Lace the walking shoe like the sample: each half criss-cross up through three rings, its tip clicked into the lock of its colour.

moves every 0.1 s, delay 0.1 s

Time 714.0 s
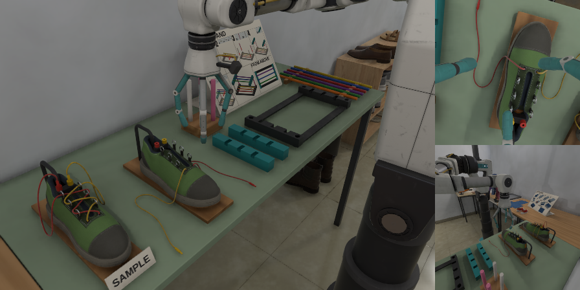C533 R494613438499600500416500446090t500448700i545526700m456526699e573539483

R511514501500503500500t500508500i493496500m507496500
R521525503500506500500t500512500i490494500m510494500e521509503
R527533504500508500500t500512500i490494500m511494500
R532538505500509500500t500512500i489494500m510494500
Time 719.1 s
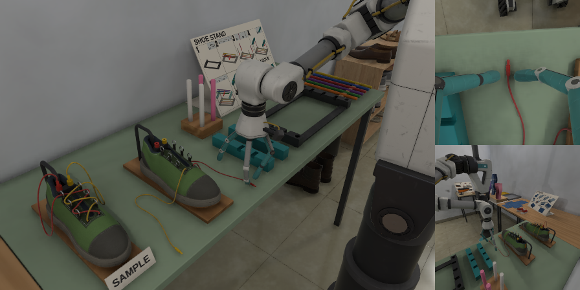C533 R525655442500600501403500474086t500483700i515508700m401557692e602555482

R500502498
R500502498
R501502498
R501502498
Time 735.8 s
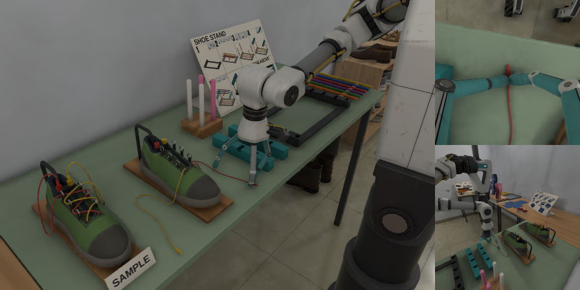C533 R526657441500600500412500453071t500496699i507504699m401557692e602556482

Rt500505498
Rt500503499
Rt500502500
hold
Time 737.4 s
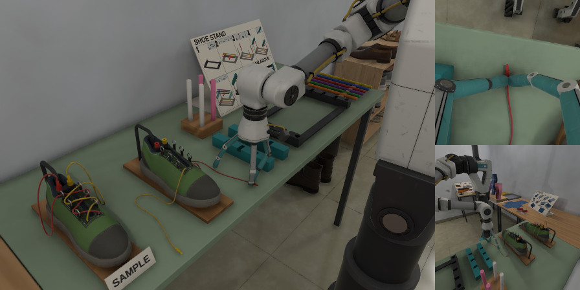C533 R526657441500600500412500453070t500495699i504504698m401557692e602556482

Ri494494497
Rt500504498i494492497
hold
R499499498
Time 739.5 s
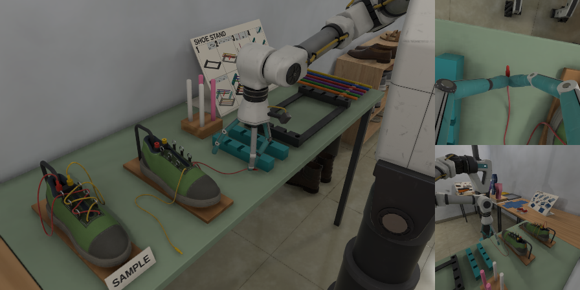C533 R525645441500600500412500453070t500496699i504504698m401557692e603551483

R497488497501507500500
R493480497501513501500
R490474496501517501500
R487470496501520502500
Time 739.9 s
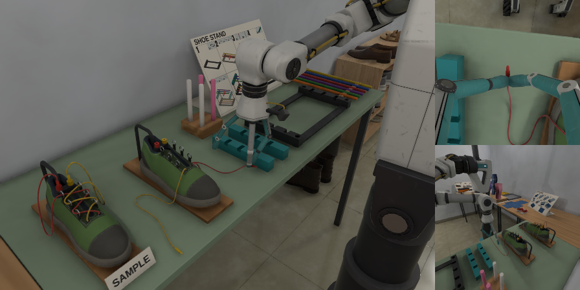C533 R524641441499600501408500461070t500496699i504504698m401557692e602550484

R487470496501521502500e492491503
R486472496502521502500
R487477496502521501500
R488482495503520501500
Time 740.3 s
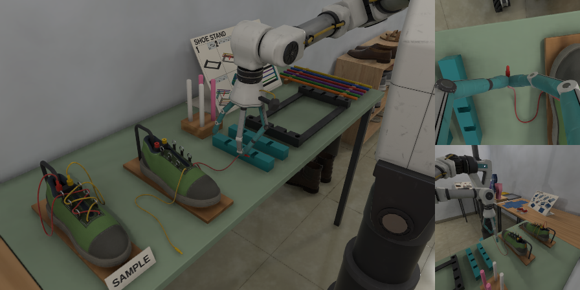C533 R519631440497600503401498485070t500496699i504504698m401557692e599548484

R488485495503521500500
R489488495504521500500
R488489495504521501500
R488489495504520501500
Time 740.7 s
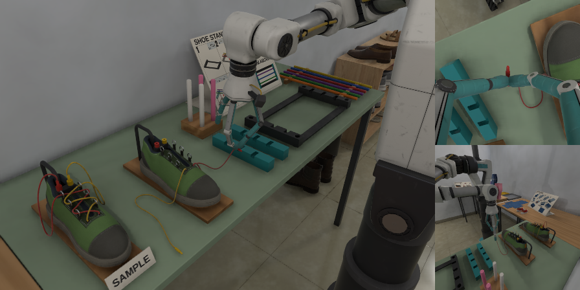C533 R515627439498600507400498509070t500496699i504504698m401557692e593549484

R489488495503520501500
R489488495503521501500
R489489495504521501500
R489489494504521501500
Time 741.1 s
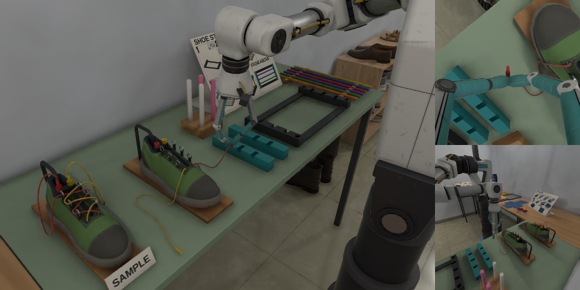C533 R511623439499599510405496530070t500496699i504504698m401557692e587550483

R489489495504521501500
R488489495503521501500
R488489494503520500500e481498496
R488490494503520500500e478491498
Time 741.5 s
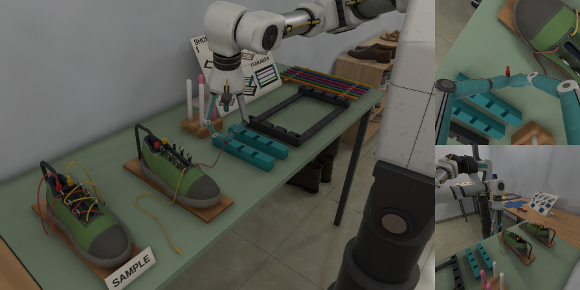C533 R508620438501599515415493552070t500496699i504504698m401557692e580552481

R488491493504520500500e476485499
R488494493504521499500e475482499
R488495493503521498500e474480498
R488496493503521498500e475479497
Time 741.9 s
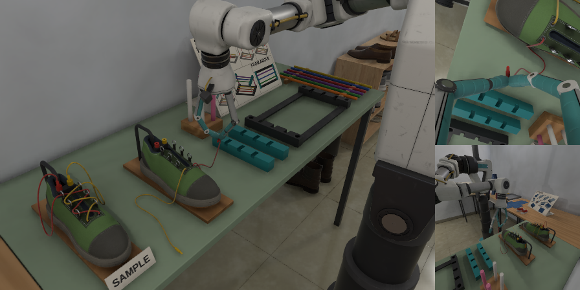C533 R503617436506598518432491573070t500496699i504504698m401557692e572548480

R488496493503521498500e476478497
R489496493503521498500e476478496
R489497492503520498500e477479496
R489497493503520498500
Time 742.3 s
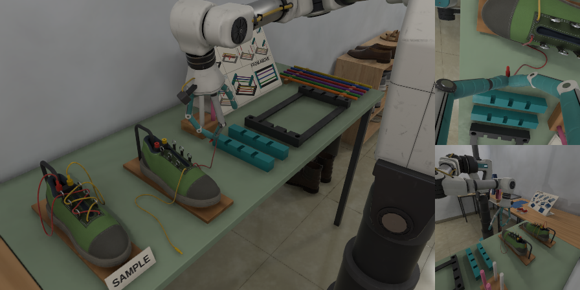C533 R500616434513597519452490587070t500496699i504504698m401557692e562541479

R488497493502520498500e480484494
R489496493502521498500e480482493
R488496494503521498500
R488496494503521498500
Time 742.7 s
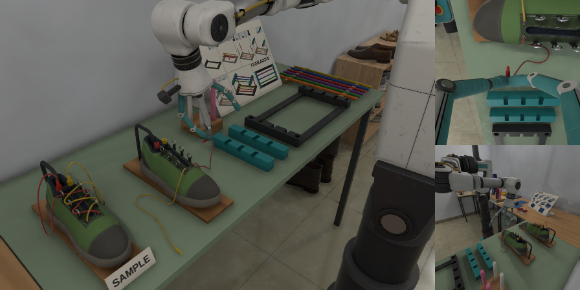C533 R496616432520596518473488596070t500496699i504504698m401557692e554536476

R489497494503520498500
R490496495502517499500e488495493
R493497496502513499500
R495497497501508500500e494491498
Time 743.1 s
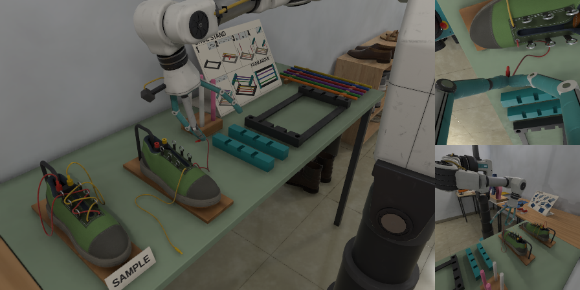C533 R493615431526595515495486599070t500496699i504504698m401557692e549534473

R499499498501504500500
hold
hold
hold
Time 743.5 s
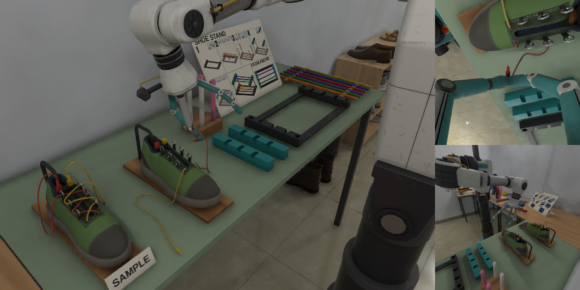C533 R492615431527595515500484599070t500496699i504504698m401557692e547532472

R499502498500500499500
R498505499501500498500
R497509498501500497500
R496512497502499497500
R495514497502499497500
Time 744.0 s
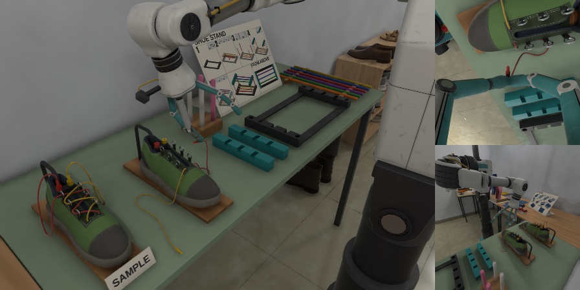C533 R491616431529595515500484599070t500496699i504504698m401557692e545532471

R494515497503499497500
R494515498502499497500
R494514498502499497500
R493514498502499498500
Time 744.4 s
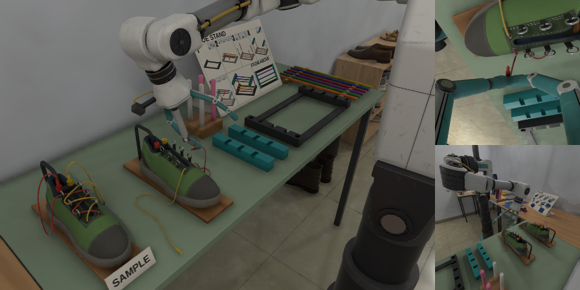C533 R490621431532593518498482598070t500496699i504504698m401557692e541535468

R493513498502499498500
R492512499502498498500
R491511500
R490510501501497499500
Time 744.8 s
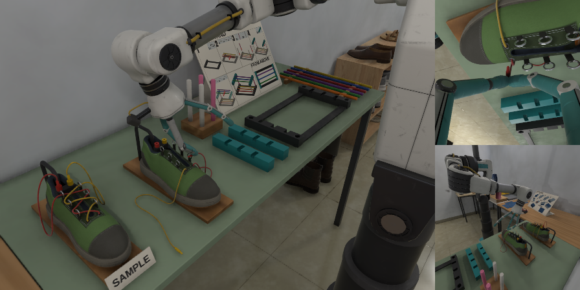C533 R488626431535591520496480598070t500496699i504504698m401557692e538538464

R489509501500497500500
R490507502500497500500
R492506501
hold
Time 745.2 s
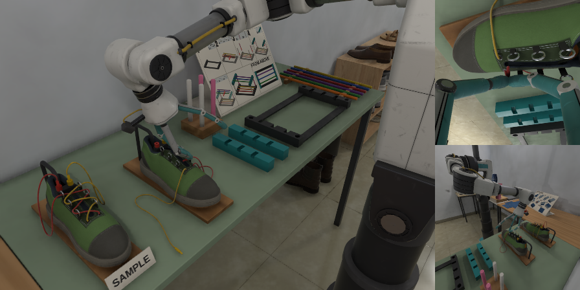C533 R484630432535591522493480598070t500496699i504504698m401557692e535539461

hold
hold
hold
R500499499
R498499499
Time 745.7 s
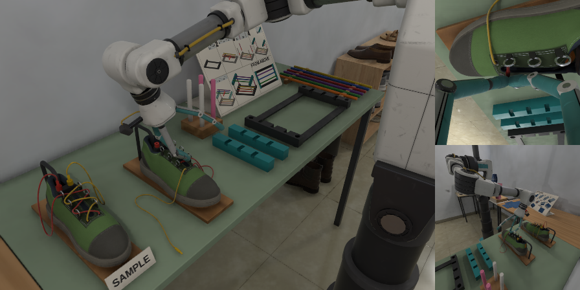C533 R483631432535591522492480598070t500496699i504504698m401557692e535540461

R497499499
R497499498500500501500
R497499497
R497499496
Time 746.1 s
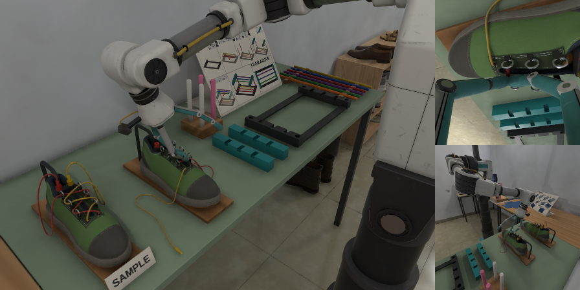C533 R482631432535591522493480598070t500496699i504504698m401557692e534540460

R497499496500499500500
R496499496500497500500
R497500496500495500500
R497500496500494500500
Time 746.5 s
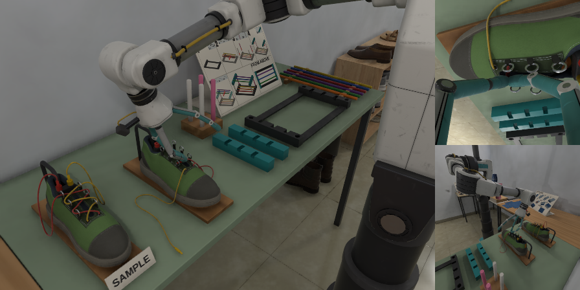C533 R481631431534591522491480597070t500496699i504504698m401557692e534540460

R497500496500494500500
R497499497500494500500
R500499499500500500500t500499500i499495499
Ri499493498
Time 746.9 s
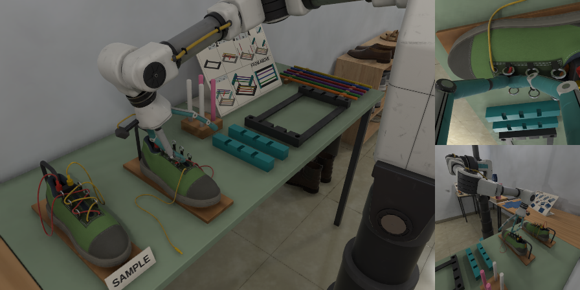C533 R480631431532591524484480597069t500497699i503504698m401557692e533540459

Rt500499500i498491498
Ri497490497
Rt500503499i496491497
Rt500507499i495492497
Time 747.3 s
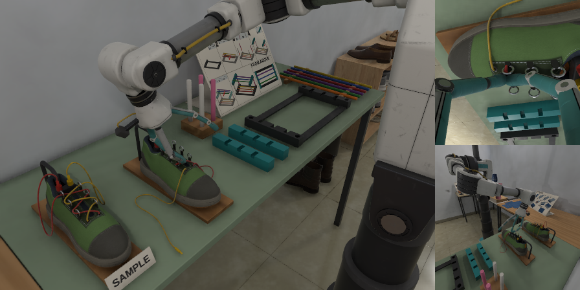C533 R480631431533591524486480597071t500493699i504501698m401557692e533540459

hold
R501499498502499502500
R503499497505497507500
R504499496508495511500t500504497i498500498
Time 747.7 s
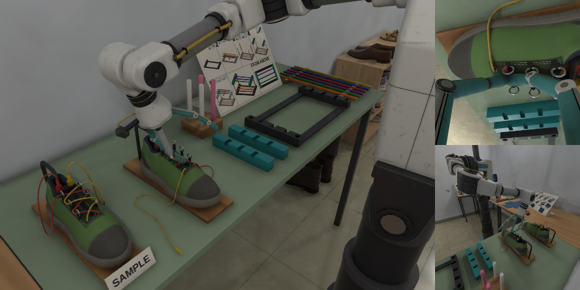C533 R480631431532592525486479597070t500494700i504501699m401557692e533540459

R506500496509494515500t500503498i496501498
R506500496508493516500t500503497
R506501497506493517500t500503498i494498497
R504501497504493515500t500503499i494495497
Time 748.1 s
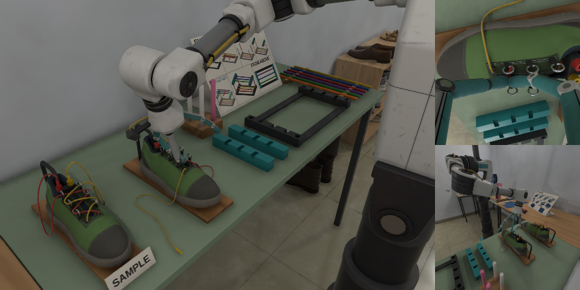C533 R480631431517592534484468593070t500496698i504504698m401557692e537540463

R503500497502493513500t500502501i494492497
R501499497501494509500
R501499497499496505500e508497507
R500499497499497503500
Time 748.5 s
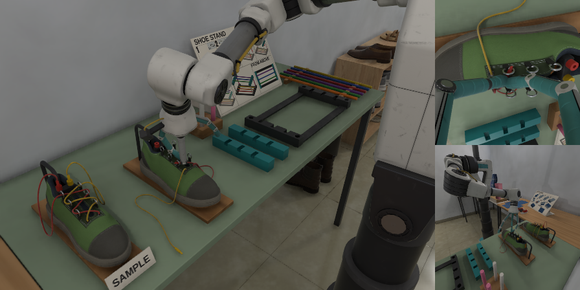C533 R480631430498592538482462591068t500495699i501502697m401557692e542541467

R499499497499497501500t500501499i502500501
R500499499500500500500
hold
hold
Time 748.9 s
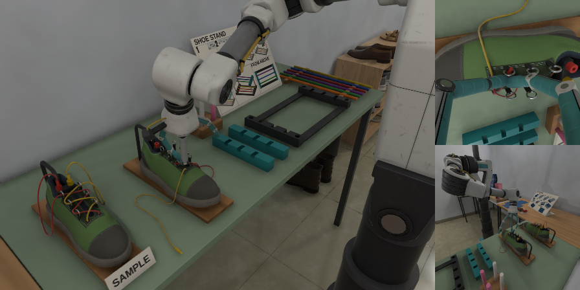C533 R480631430496593537481463591069t500495699i502503698m401557692e543540468

Rt500501500
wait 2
R501498498
R502497499
R502497499500503500500
R503497499498507501500
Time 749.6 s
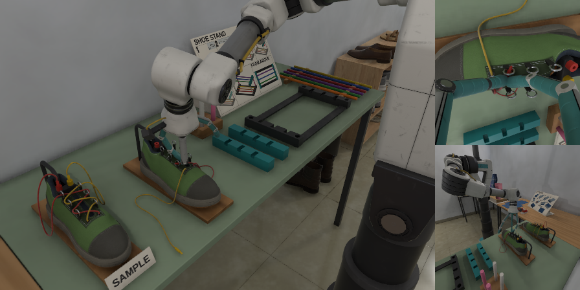C533 R480631430496593537481463591069t500495699i502503698m401557692e543540468

R503498498497510501500
R503498498496512502500
R503499498496513502500
R502499499496514502500
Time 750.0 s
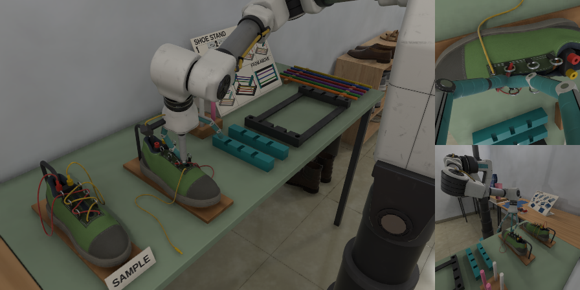C533 R481631430498594535489465593069t500495699i502503698m401557692e544541469

R502499499496512502500
R501499499497510501500
R501499498498506501500
R501500498
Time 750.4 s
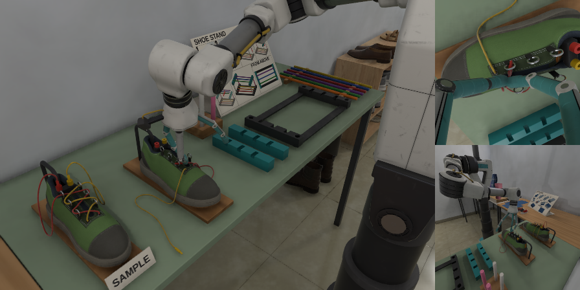C533 R482631430501595531504469595069t500495699i502503698m401557692e546542469

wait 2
R500499499
hold
Rt500495500i507502501
hold
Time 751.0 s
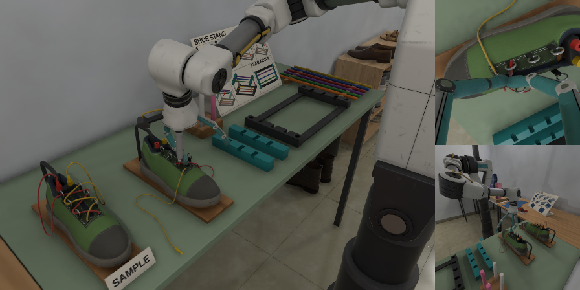C533 R482631430502596529508471595069t500495699i503503698m401557692e547543470

Rt500494500i507503501
Rt500494501i506504501
hold
Rt500497500
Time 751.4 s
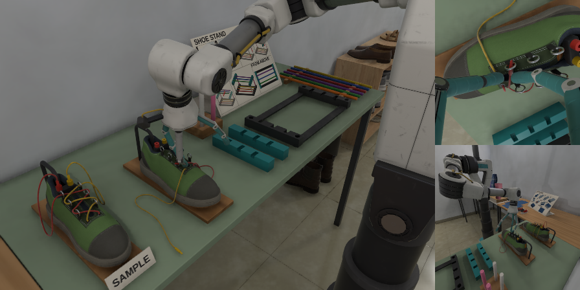C533 R482631430502596529508470595081t500487700i512507700m401557692e547543470

hold
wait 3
Rt500504500i496498500
hold
hold
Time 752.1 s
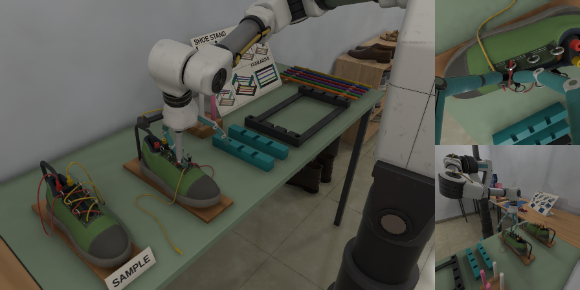C533 R482631430502596529508470595081t500487699i512507700m401557692e547543470

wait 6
R501498500
R502498501
R502498502
R501500502
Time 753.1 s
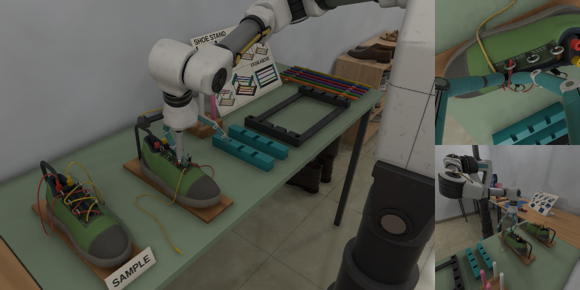C533 R482631430502596529508470595078t500489699i509506700m401557692e547543470

R500501501
R500502500
R501502500
R501502500
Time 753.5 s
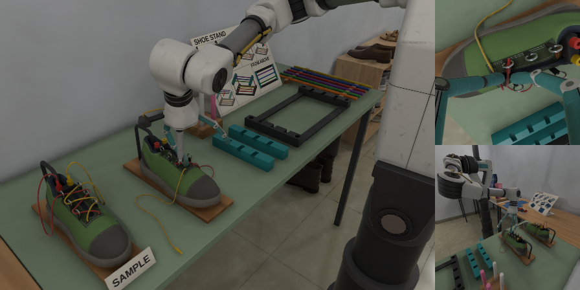C533 R483631431502596529508471595078t500489699i509506700m401557692e548543470

hold
R500501499
R500501499
R500501499
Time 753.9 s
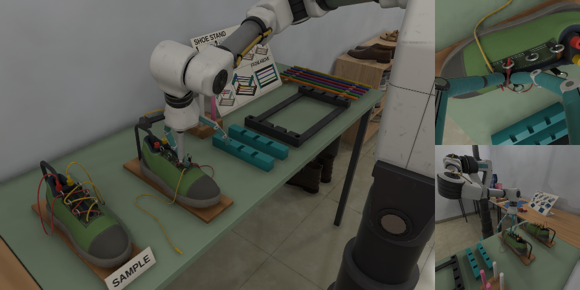C533 R483632431502596529508471595078t500489699i509506700m401557692e548543470

R500501500
R500501500
R500501500
R500501500
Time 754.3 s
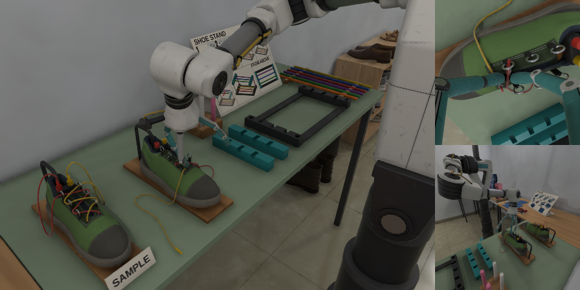C533 R483633431502596529508471595078t500489699i509506700m401557692e548544470

R500502500
R500499499t500501501
hold
Rt500500502
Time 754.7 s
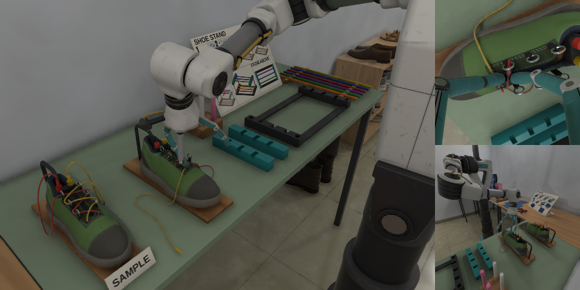C533 R483633431502596529508471595078t500489699i509506700m401557692e548544470

hold
Rt500499500
hold
Rt500497499
R500498499t500497499
Rt500497499
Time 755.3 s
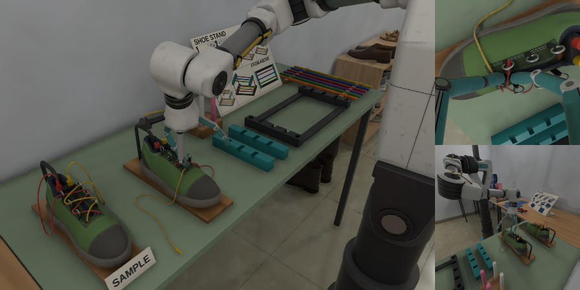C533 R483633431502596529508471595078t500489700i509506700m401557692e548544470

Rt500500499
Rt500502500
hold
Rt500502501
hold
Rt500506500i493496498
Rt500507499
